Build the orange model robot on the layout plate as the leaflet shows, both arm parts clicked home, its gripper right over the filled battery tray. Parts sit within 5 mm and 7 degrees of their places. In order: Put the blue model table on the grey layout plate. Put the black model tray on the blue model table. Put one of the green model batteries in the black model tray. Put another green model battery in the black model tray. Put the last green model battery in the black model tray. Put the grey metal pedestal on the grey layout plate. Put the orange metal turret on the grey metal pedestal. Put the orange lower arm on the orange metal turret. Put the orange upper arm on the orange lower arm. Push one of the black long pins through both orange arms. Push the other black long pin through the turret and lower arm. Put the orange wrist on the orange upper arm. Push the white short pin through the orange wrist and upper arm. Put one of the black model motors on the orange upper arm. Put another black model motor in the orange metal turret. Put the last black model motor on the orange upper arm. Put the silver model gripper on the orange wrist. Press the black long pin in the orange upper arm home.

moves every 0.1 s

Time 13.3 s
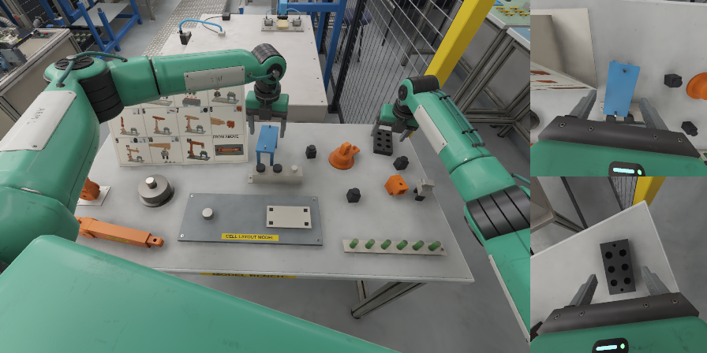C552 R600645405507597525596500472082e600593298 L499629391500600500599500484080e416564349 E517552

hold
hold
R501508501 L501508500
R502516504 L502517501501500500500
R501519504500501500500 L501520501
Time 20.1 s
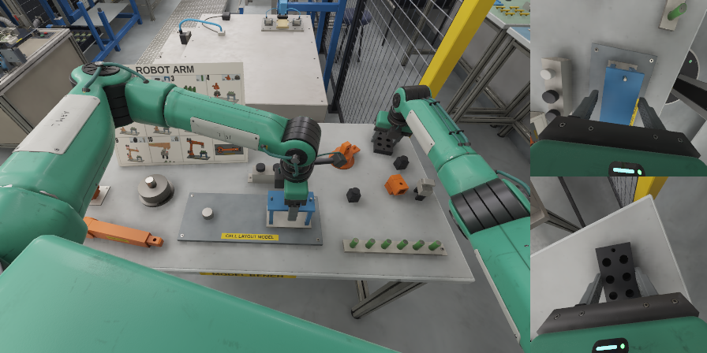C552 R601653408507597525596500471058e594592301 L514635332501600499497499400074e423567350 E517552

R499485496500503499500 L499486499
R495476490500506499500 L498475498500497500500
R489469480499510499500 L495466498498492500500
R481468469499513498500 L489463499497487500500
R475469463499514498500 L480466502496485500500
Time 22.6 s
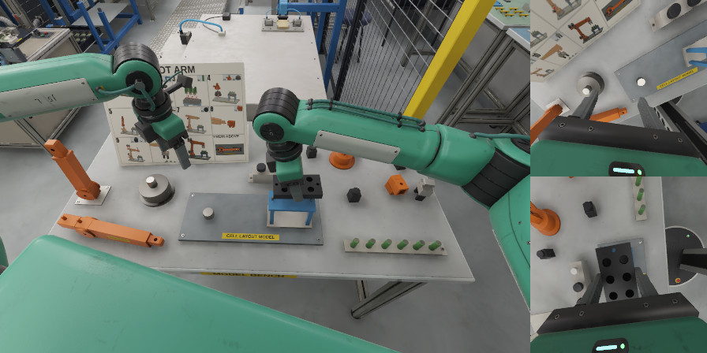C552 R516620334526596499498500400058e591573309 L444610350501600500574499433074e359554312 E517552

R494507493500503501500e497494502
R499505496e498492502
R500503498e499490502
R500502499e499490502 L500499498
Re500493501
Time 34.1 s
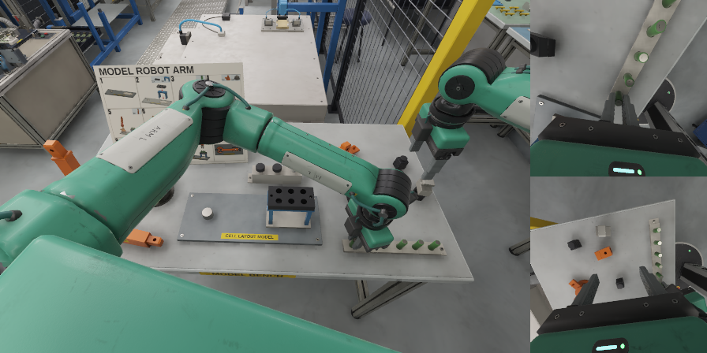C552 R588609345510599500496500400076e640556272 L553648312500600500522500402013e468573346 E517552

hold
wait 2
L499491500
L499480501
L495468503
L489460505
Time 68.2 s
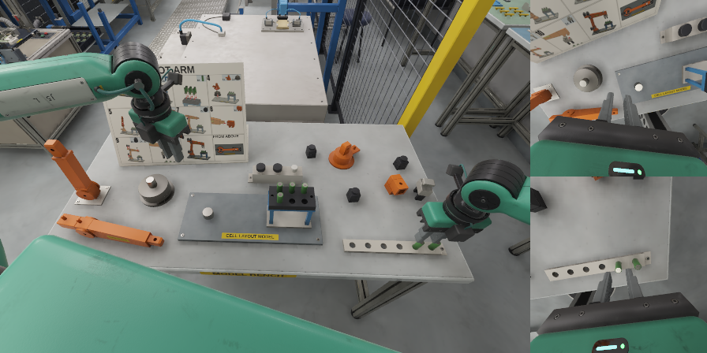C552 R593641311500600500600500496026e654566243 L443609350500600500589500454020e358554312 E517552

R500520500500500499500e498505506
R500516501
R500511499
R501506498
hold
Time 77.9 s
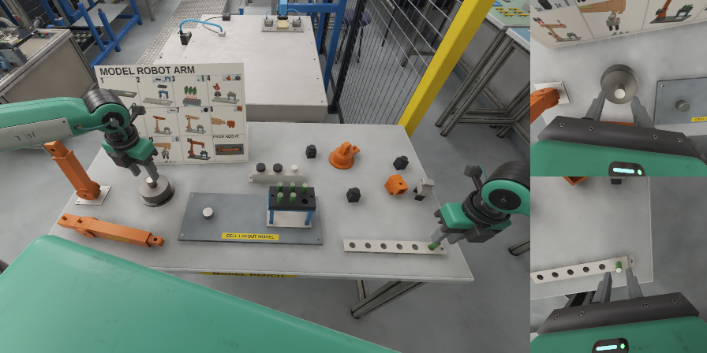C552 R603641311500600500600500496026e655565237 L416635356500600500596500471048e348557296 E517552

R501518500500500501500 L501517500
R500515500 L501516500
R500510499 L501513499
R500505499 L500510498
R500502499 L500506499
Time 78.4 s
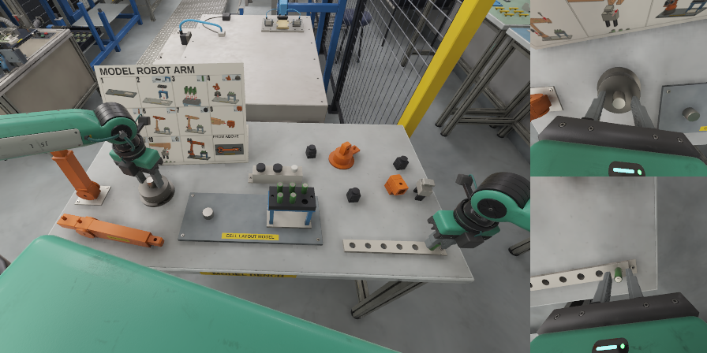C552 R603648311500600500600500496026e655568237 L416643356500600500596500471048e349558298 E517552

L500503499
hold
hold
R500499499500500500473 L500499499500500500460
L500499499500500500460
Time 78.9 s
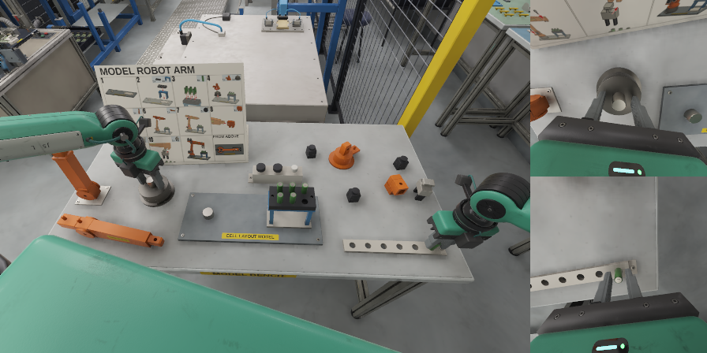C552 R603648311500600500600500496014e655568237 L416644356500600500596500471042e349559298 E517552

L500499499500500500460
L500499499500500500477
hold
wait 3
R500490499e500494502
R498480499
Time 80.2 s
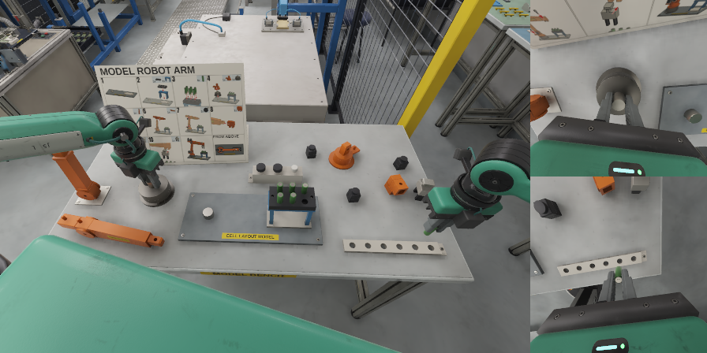C552 R591628314501600500600499496012e654563244 L416644356500600500596500471023e349559298 E517552

R454479508499500498500e484491546
R450484509499500499500
R449488509499500500500
R449489509
R449490509
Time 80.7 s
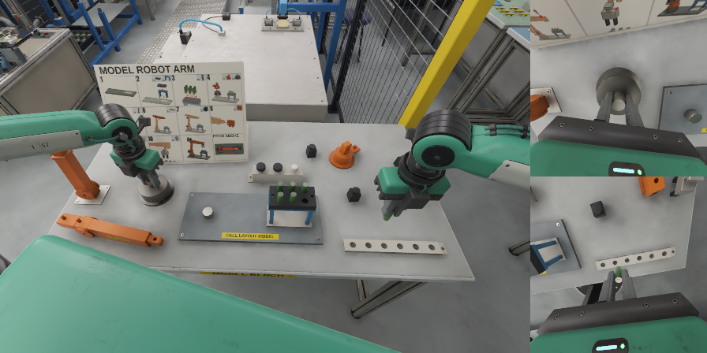C552 R564620319503600498600497496012e643560269 L416643356500600500596500471023e349559298 E517552

R449489509
R449488509e466496542
R450488510501500502500e465495538
R451489510e464496535
R454491510
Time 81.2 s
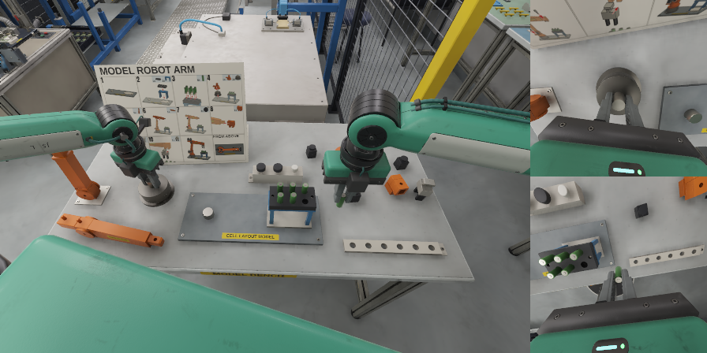C552 R537615325502600499600498496012e625558290 L416644355500600500596500471023e349559298 E517552

R457492510501499501500
R463495508
R471497506501500502500
R482502503
R491506501
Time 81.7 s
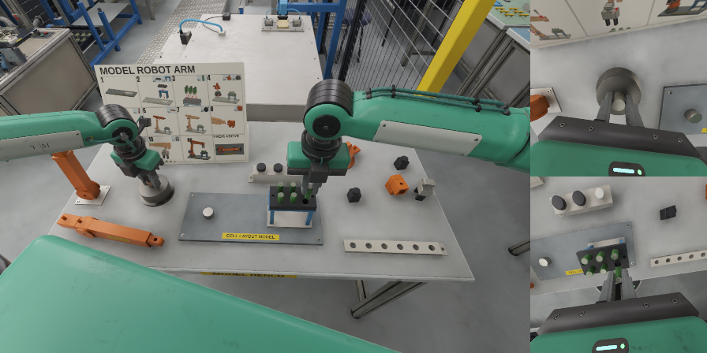C552 R521614329500600500600500497012e611559301 L416644355500600500596500471023e350559298 E517552

R497506500
R500504499
R501502498
hold
hold
R502504499
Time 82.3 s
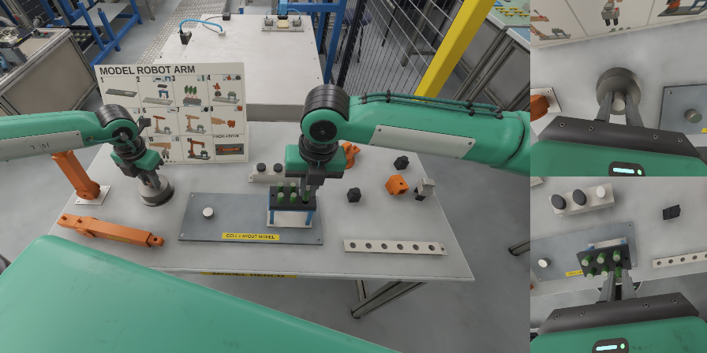C552 R521616329500600500600500497012e610560301 L416644355500600500596500471023e349559298 E517552

R503509499
R502510499
R501508500
R501506499
R501504498
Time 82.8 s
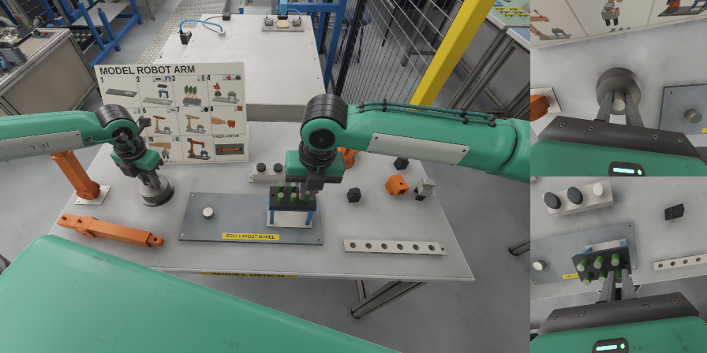C552 R521621329500600500600500497012e610563301 L416644355500600500596500471023e350559298 E517552

R501502498
R501501499
hold
hold
hold
R501502499
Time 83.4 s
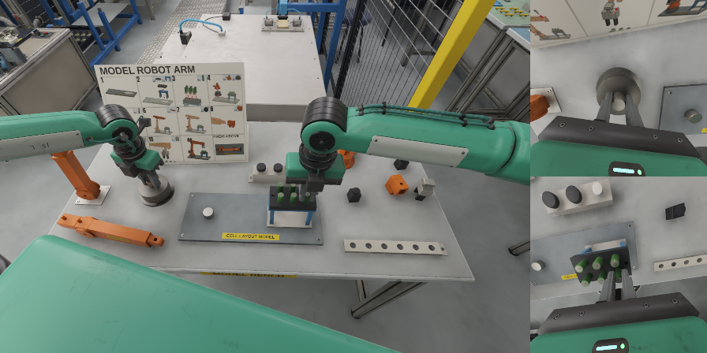C552 R522622329500600500600500497012e610563301 L416644355500600500596500471023e350559298 E517552

R501504499
R501504499
R501502499501500500514
R501502499501500500507
hold
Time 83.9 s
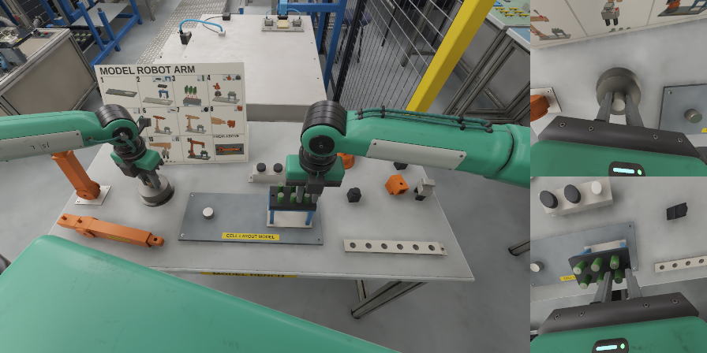C552 R522623329500600500600500497019e611565301 L416644355500600500596500471023e349559298 E517552

hold
R500497498 L501498499
R500490499e498490502 L502492498
R501483499e498486502 L505484497
R502481500501503499500e500490501 L515475493
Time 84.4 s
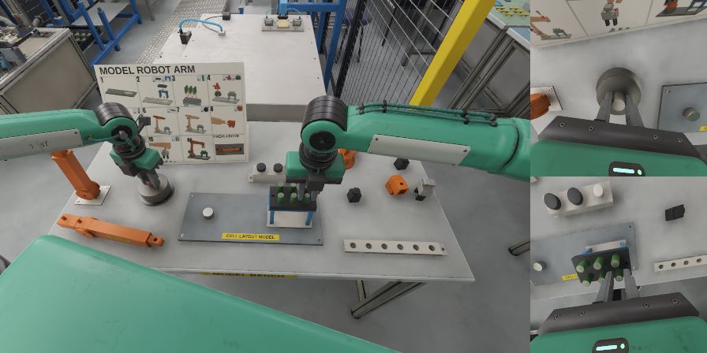C552 R522620329500600500600500497019e611561301 L417642355500600500596500471023e350558297 E517552

R504483502502506499524e501494500 L526469488499500499500
R510483511504511499500e502490499 L535468482
R518482523505515499500 L540471478
R525483534506517498500 L544478475501500500500
R528486542506518498500 L545486474
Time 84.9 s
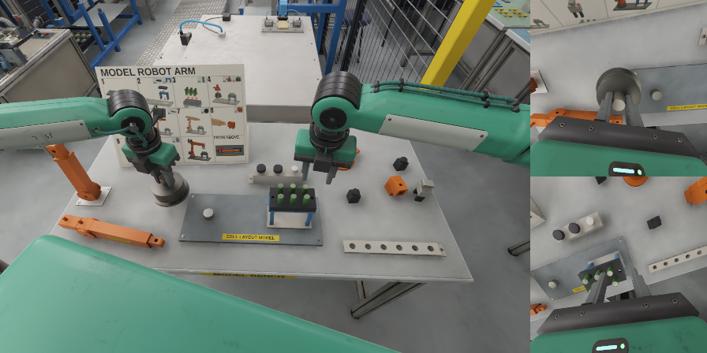C552 R528612339503600507597498475043e613557300 L435629346500600499596499471023e353558304 E517552

R530490546505518498500 L546494475501501500500
R532495547504518497500e498493501 L546500477
R531502547504518496500 L539504481e527506533
R529508545504518496500 L529506486e523502526
R527513543504519496500 L517508492
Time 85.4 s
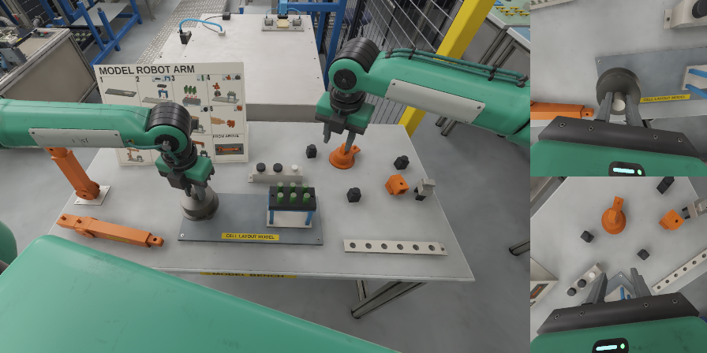C552 R544610364512599511583496445043e611553300 L455629335500600500595500470023e365559320 E517552

R526518542504519497500 L508509495
R525524538505518497500 L502507497501499500500
R523527533505517498500 L501503498
R519528525505516499500 L501499499500500500500
R514527517504513499500e489514504 L501497499
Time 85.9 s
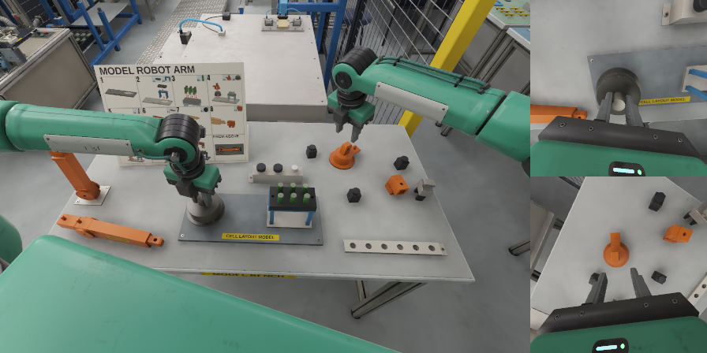C552 R557623383520597512560498420043e604561304 L458634334500600500596500471023e367561322 E517552

R509522509503509499500e491510504
R505515504503505500500
R502509500502502500500
R501504499
hold
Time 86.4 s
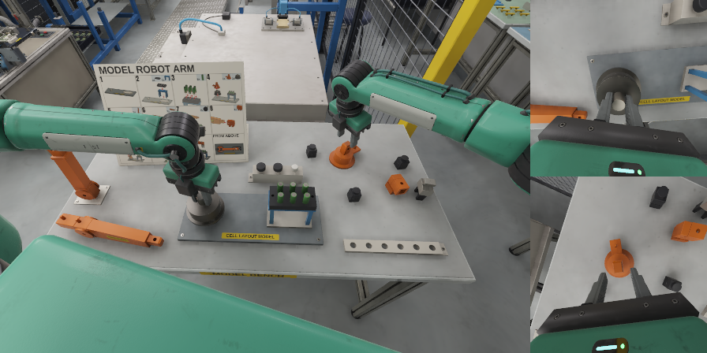C552 R559630386522597514552500415043e603563305 L458633334500600500596500471023e367561322 E517552

hold
R501500498
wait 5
L501497498
hold
hold
hold
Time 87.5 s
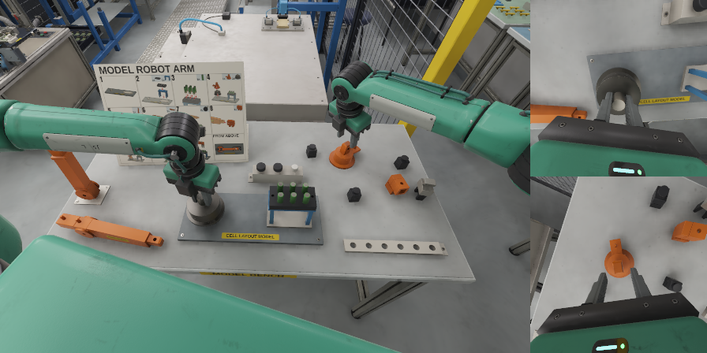C552 R559631386522597514553500415043e603564305 L458633334500600500596500471023e367561322 E517552

R502507500 L502502499
R504515501 L503507500500500501500
R506521502 L502509499
R507521503 L501507499
R505518502500501500500 L500505499
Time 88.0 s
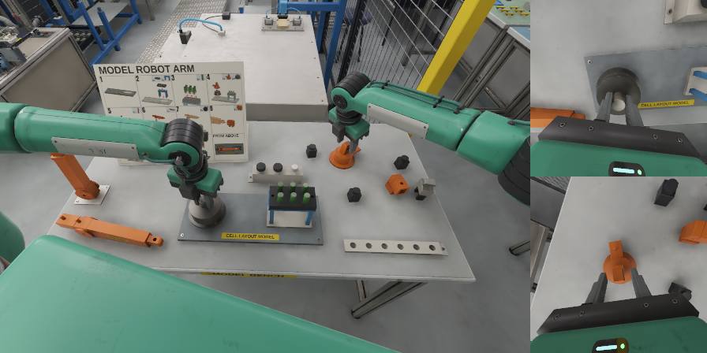C552 R561639388522597513552500415043e602568304 L458637334499600500596501471023e368563323 E517552

R503512500 L501502498
R502507500 L501499499
R502505499
hold
hold
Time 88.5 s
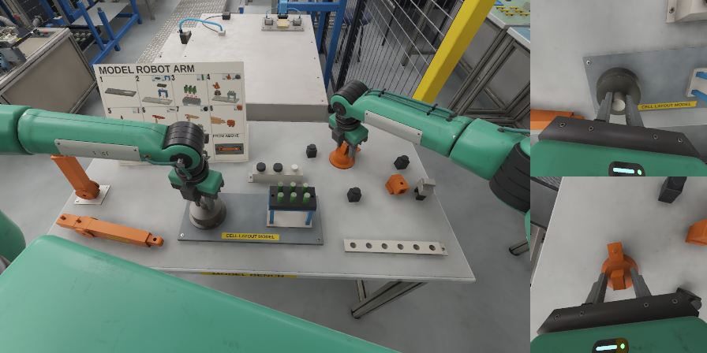C552 R562644388522597513552500414043e601571305 L458639334499600500596501471023e369563323 E517552

R501498499500500500460
R501498499500500500460
R500499499500500500469
R500499498
hold
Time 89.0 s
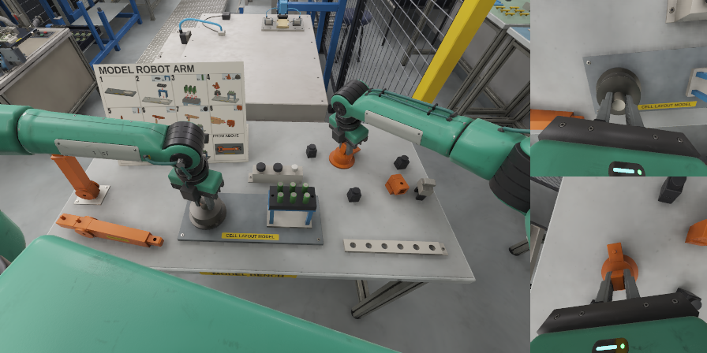C552 R562643388522597513552500414020e601571305 L458639334499600500596501471023e369563323 E517552

hold
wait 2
L501500499
L501503499
L501504499
L501504499500500499519
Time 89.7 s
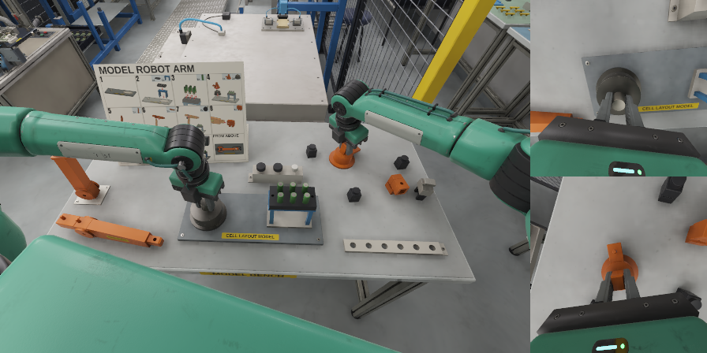C552 R562643388522597513552500414020e601571305 L458641335499600500596501471024e369564323 E517552

hold
hold
hold
R500498499500499500500e497497501 L500498498
R501493499500497500500 L500489498
R500487499500495501500 L500478499501499500500
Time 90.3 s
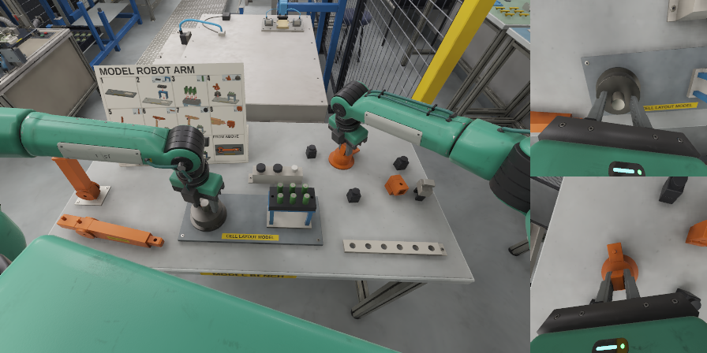C552 R562644388522597513553500415020e601571304 L458640334500600500596500471042e368564323 E517552

R498480498500491501500 L498466499501494500500
R496476497500486501500 L496456500500488500505
R492472495500483501500 L490453502499483500500
R488472494500481501500 L484454505499481500497
R484474492500481500500e503486501 L478458506499481500500e483485482
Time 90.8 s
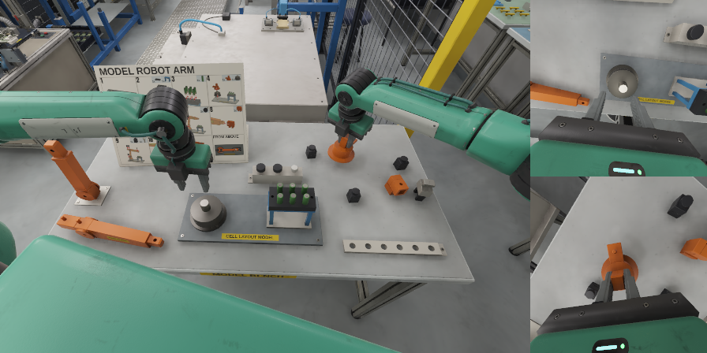C552 R558633387516597518573501432020e605566303 L454619336500600500600500493047e362557317 E517552

R481476491500481500500e502487501 L474462507500481500500e481486479
R477476489500481500500e501490500 L471465507500480500500
R475476487501481501500e499491502 L469469506499480500500
R472477486501481500500e498489502 L468476505499481500500
R469477485501481500500e497490502 L467480506500481501500
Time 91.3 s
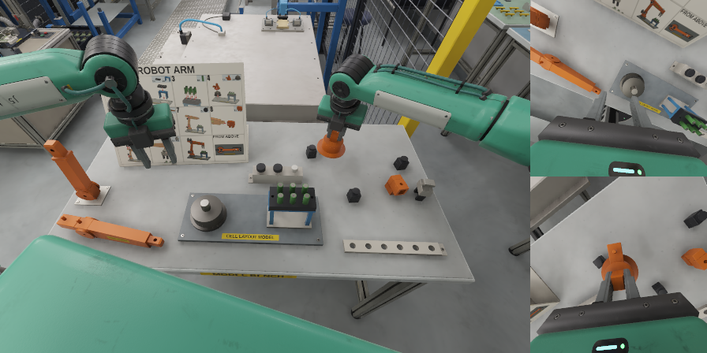C552 R546622382508597523592501462020e607559303 L438601340501600499596499529044e352552303 E517552

R466478484501481500500e492492505 L465486505500481501500
R464479484501481500500e492492504 L464490503500480501500
R463481482501481500500e489492506 L463495501500480501500
R462481481501481501500e488492507 L462498501500481501500
R461483481501481501500e487495507 L460499502500481501500
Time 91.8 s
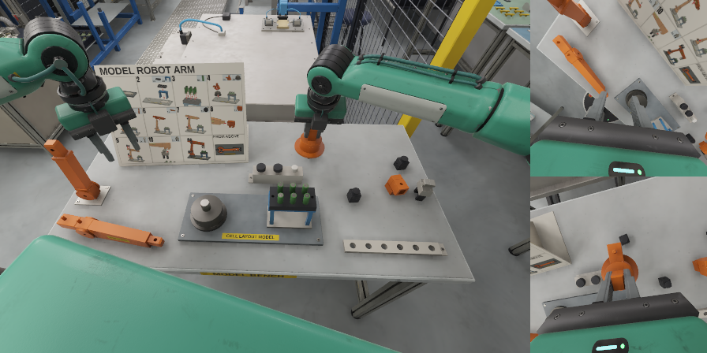C552 R527613374500597525600501497020e603555305 L419598343501600499579500561044e345554287 E517552

R461485481501481501500e485497507 L457498502501480502500
R462489481501481500500e483497507 L454494503501480502500e495501484
R462490481500481500500e482497508 L452488506501481501500e494504476
R463491481500481501500e482498507 L451483509501481500500
R464493480500481501500 L453481510501481500500
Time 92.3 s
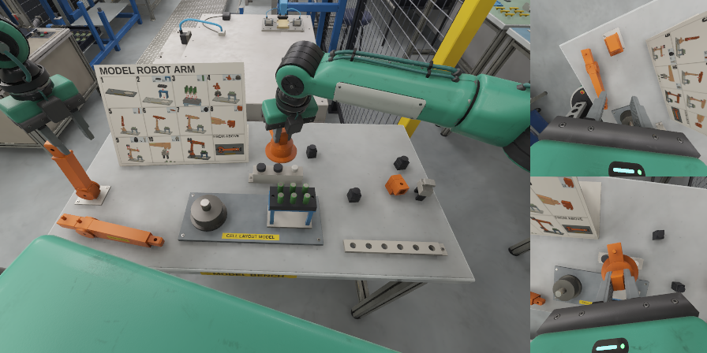C552 R506609364490597524595502532020e595553309 L394594347500600500552500585044e341556272 E517552

R465496480500481501500 L459483510500481501500
R465499480500482500500 L464487510500481501500e500503498
R465500480500481500500 L472494509500481500500e500504500
R466501480500481500500 L479500506501481500500
R468501479500481500500 L487505502501483501500
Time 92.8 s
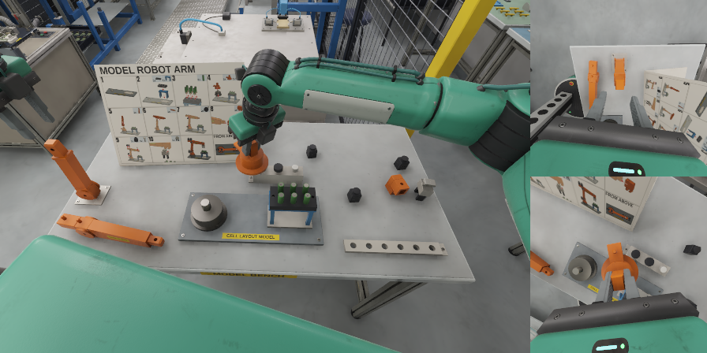C552 R487609354482597518578502563020e584555312 L376589352500600500519500598044e340556269 E517552

R469502478501481500500e478503505 L494508500501486501500
R470502478501481500500e479504504 L499509499500490500500
R472504479500481500500e478504504 L501508499500494500500e500500501
R474505480500481500500e480506503 L501506499
R476506481501482500500e479506503 L501504498
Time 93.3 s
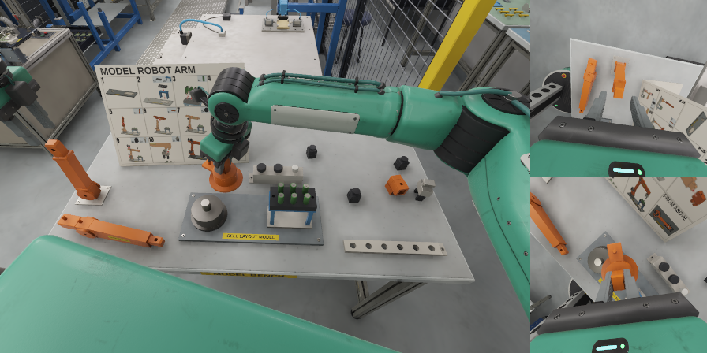C552 R471613344478597511551502586020e574558315 L374594353500600500503500600044e340556268 E517552

R477503482501481500500e481506502
R480504482501481500500e481506502 L501500497
R482504483501481500500e484506501 L502499498
R485506486501482500500e487508500
R489505490500485501500e489507500
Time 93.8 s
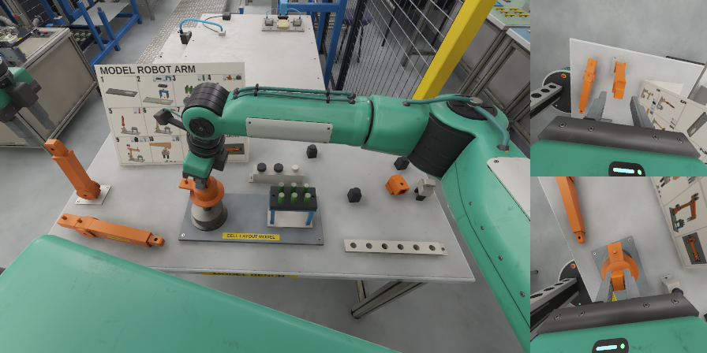C552 R460617336475597504519500598020e565562315 L375595353500600500503500600044e340556267 E517552

R494505493500488501500e493506500
R498505496501491501500e496505500
R500504497501494501500e497504500
R501503498
R501502498
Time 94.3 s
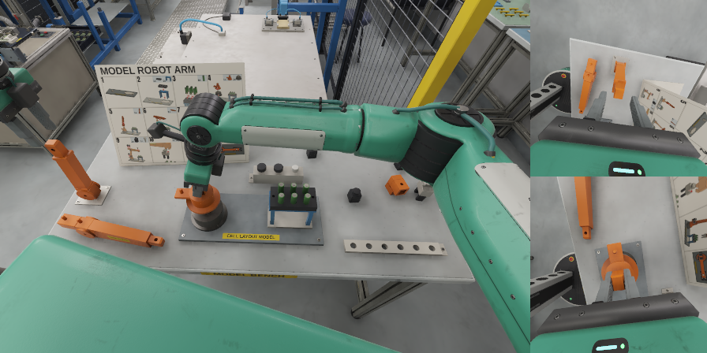C552 R458621334474596501504500600020e564564315 L375595353500600500503500600044e340556267 E517552

hold
R501498498
hold
hold
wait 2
R501501500500500500500 L501507499
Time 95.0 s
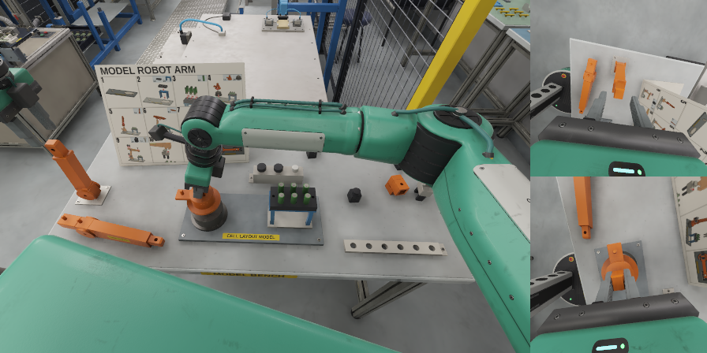C552 R458622334474596501504500600020e564565315 L375595353500600500503500600044e340556267 E517552

R501505501 L501517499
R501507500 L501522499
R501505499 L500522499
R501503498 L500519498
R501501499 L501513499
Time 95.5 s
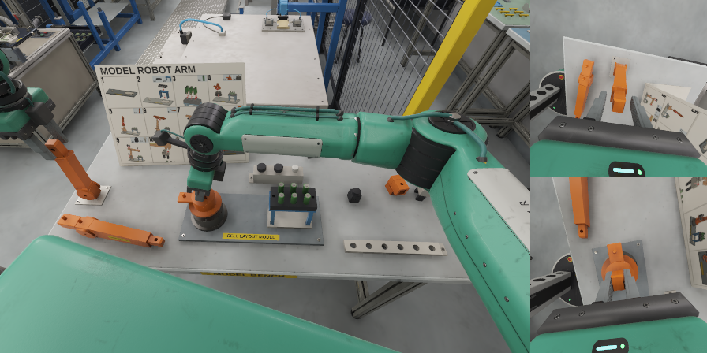C552 R458627335474596501504500600020e563567315 L375607353500600500503500600044e340556266 E517552

R501500499 L502508499
L501505499
hold
hold
L501498499501500499460
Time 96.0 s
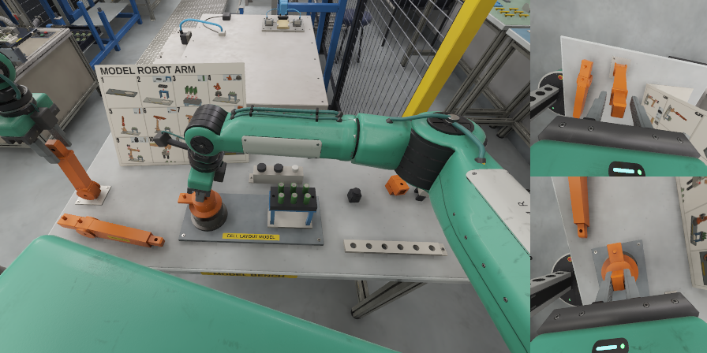C552 R458627335474597501504500600020e563568315 L375609353500600500503500600044e340556266 E517552

L501498499500500499460
L501498498500500500461
R501497498
hold
hold
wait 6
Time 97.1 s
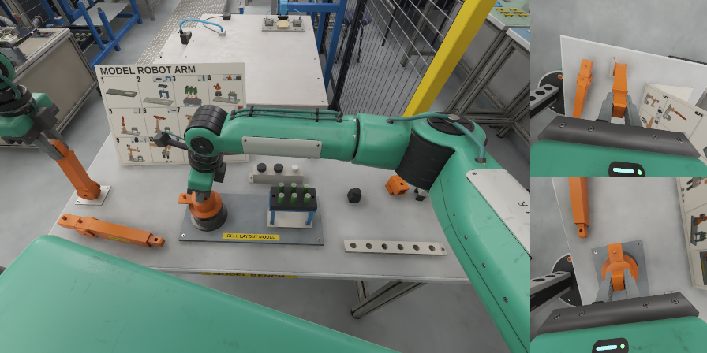C552 R458627335474597501504500600020e563568315 L375609353500600500503500600020e340556266 E517552

R501501499
R501505499
R501506499
R500505499
R500503499
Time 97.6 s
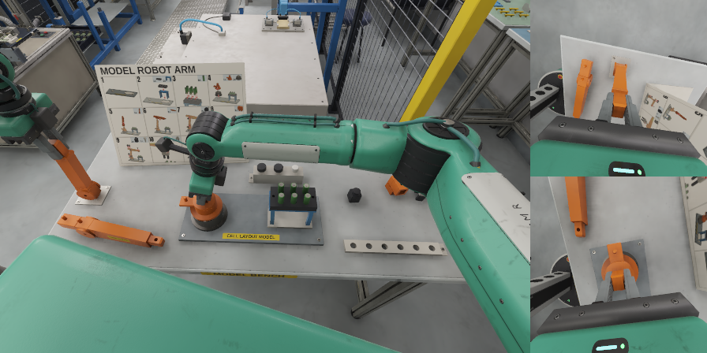C552 R458631335474597501504500600020e563570315 L375609353500600500503500600020e340556266 E517552

R501503499500500500518
hold
R501500499 L501498499
hold
R501498499 L501497499
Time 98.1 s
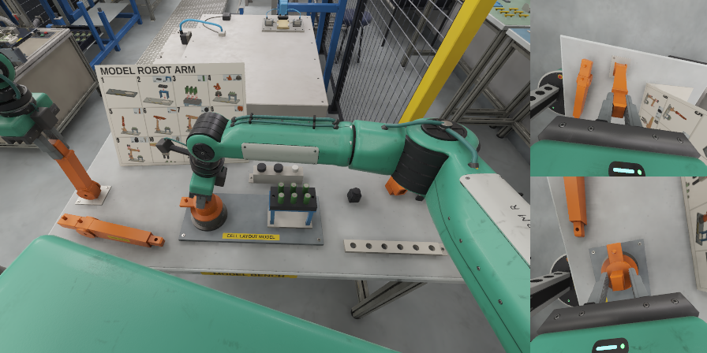C552 R457632335474597501504500600038e563571315 L375609353500600500503500600020e340556266 E517552

R503489498 L501489499
R506479498 L501480499
R509473498500501500500e506483502 L501476498e501504504
R512472498499503500500 L503476496499500501500
R520474497498506500500 L512478494498500501500
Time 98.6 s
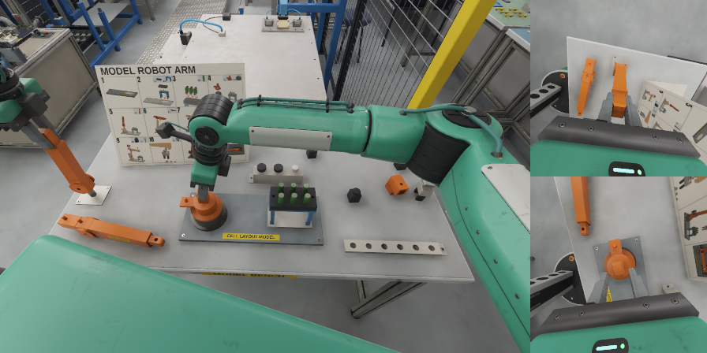C552 R462621335474597501507501600038e567565315 L376599352500600499503501600020e340557267 E517552

R532477496497509500500 L522481490496501502500
R544480494497510499500 L534478486496501502500
R551482493497510499500 L542476482497500501500
R555485492497509499500e547489489 L546475480
R555488491498509498500 L548475480499500500500
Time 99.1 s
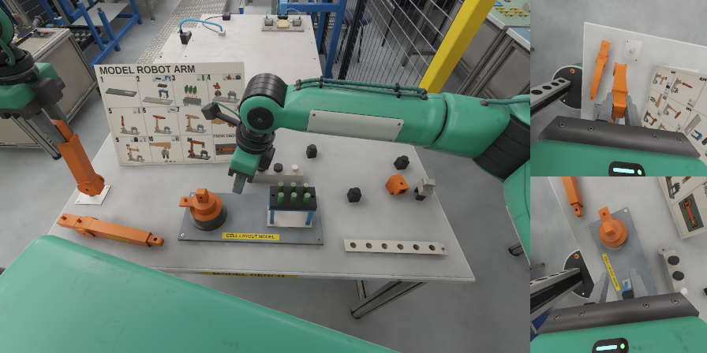C552 R486610332475597501525506597038e588558312 L395587345498600495503505600020e341555275 E517552

R555490490498509497500 L548476483500500499500
R555491487498510497500 L549477487502500498500e508489527
R555493484498511496500 L552481492504500498500
R554494482499512494500 L555484495504500498500
R551498481499514491500 L556487495503500498500
